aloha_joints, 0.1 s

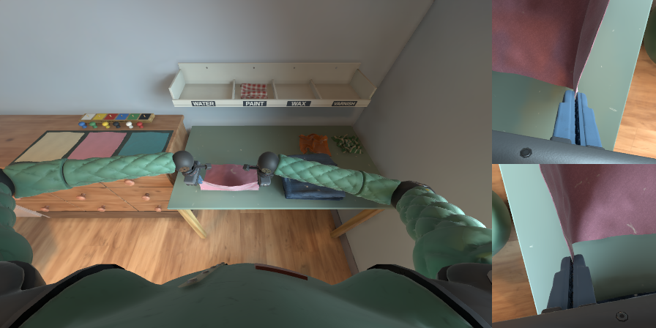R joints 44 40 -76 119 44 -83 -21, 583 -69 891, 16 10 -98, 98 9 17, 2. L joints 59 59 -93 121 53 -65 -26, 589 240 890, 15 -10 -98, -98 9 -16, 2. Torso joints 869. Base. Head 0 52. Camera 137 2 1620, 61 0 -79, 0 -100 0
[1.027, 1.025, -1.623, 2.116, 0.926, -1.137, -0.453, 0.02, 0.766, 0.702, -1.325, 2.083, 0.775, -1.450, -0.373, 0.02, 0.869, 0.000, 0.000, 0.000, 0.000, 0.906]

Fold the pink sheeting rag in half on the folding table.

[1.065, 0.984, -1.608, 2.030, 1.100, -1.185, -0.545, 0.00, 0.801, 0.675, -1.296, 1.997, 0.927, -1.478, -0.437, 0.00, 0.869, 0.000, 0.000, 0.000, 0.001, 0.905]
